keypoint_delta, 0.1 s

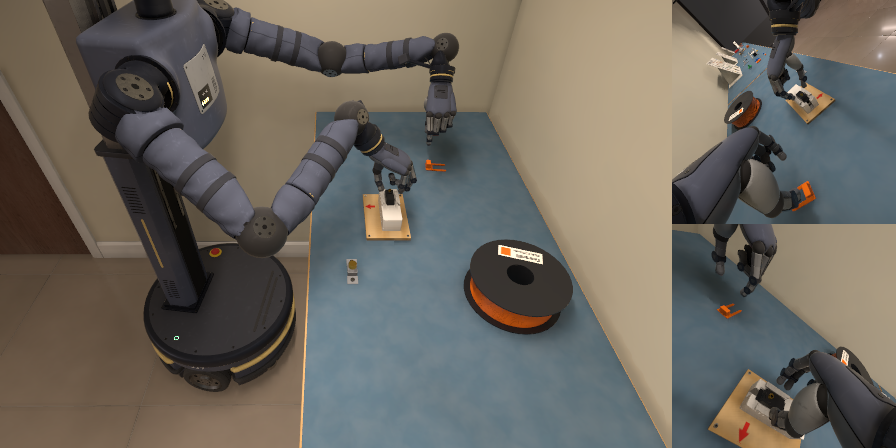R 141 647 806, 0 100 0, 100 0 1, 32, tips 15 23 124, 24 71 126, 7 70 126, -10 40 66, -21 39 59. L 258 617 994, 0 100 0, 10 0 100, 28, tips 15 -17 124, 15 -76 125, 6 -43 74, -10 -40 66, -22 -39 59. Base. Camera 729, 1 69 72, 100 -1 0

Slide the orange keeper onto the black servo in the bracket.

R500490498t500499500i500500500m500500500r500500500l500500500 L501504501500500496501500504t500498500i500500500m500501500r500500500l500500500 B500500500
